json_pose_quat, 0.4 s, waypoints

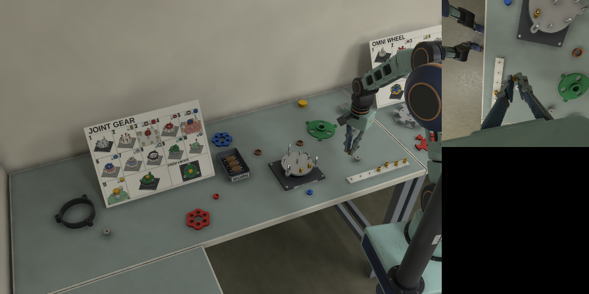R 529 15 111, 0 0 -100, 80 60 0, 11. Base. Camera -590 662 1224, 73 -11 -67, -16 -99 -2
{"arm": {"position": [0.529, 0.015, 0.111], "rotation": [0.002, 0.446, 0.895, 0.001], "gripper": 0.011}, "base": [0.000, 0.000, 0.000]}

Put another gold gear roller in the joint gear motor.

{"arm": {"position": [0.579, 0.143, 0.120], "rotation": [0.003, 0.378, 0.926, 0.002], "gripper": 0.000}}
